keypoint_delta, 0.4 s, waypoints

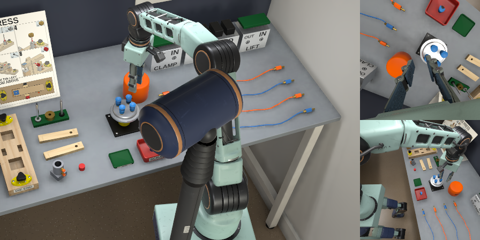R 24 1413 1352, 0 100 0, -37 0 -93, 32. Base. Camera 2427, 9 76 65, 99 -12 0

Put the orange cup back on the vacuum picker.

R503521584518500545483500456 B500500500
